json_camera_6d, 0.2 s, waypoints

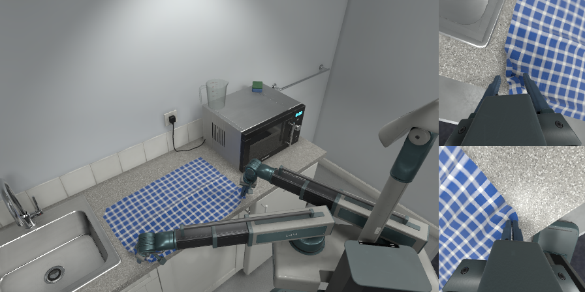R 127 253 1575, -15 64 75, 98 20 3, 2. L -325 469 1275, -27 49 83, 46 -69 56, 50. Camera 2107, 0 -78 -62
{"right": {"position": [0.127, 0.253, 1.575], "rotation": [0.131, -0.743, 0.656, 0.980, 0.197, 0.028], "gripper": 0.002}, "left": {"position": [-0.325, 0.469, 1.275], "rotation": [-0.848, -0.528, 0.035, 0.455, -0.695, 0.557], "gripper": 0.050}}

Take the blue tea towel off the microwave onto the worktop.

{"right": {"position": [0.126, 0.253, 1.575], "rotation": [0.134, -0.746, 0.652, 0.978, 0.205, 0.034], "gripper": 0.005}, "left": {"position": [-0.309, 0.451, 1.288], "rotation": [-0.844, -0.535, 0.029, 0.460, -0.695, 0.553], "gripper": 0.030}}
